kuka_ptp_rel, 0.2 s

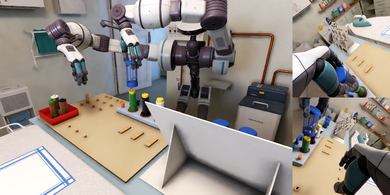R joints -28 118 78 77 126 -77 -47, 790 -436 231, 0 0 -100, 47 88 0, 55, tips 21 21 153, 30 96 155, 6 95 155. L joints 160 -5 -96 80 99 -115 134, 661 -218 293, 1 0 -100, -55 -84 -1, 47, tips 21 -24 153, 30 -91 155, 6 -91 155. Torso joints 280. Base. Camera 1444 192 479, -85 -36 -38, -38 92 -2

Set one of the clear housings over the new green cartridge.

R: PTP_REL {A1 -0.05, A2 -0.11, A3 -0.01, A4 0.06, A5 0.02, A6 0.04, A7 -0.08}
R: GRIP(54.7)
L: PTP_REL {A1 -0.28, A2 -0.59, A3 -0.57, A4 -0.06, A5 0.49, A6 0.41, A7 1.10}
L: GRIP(31.9)
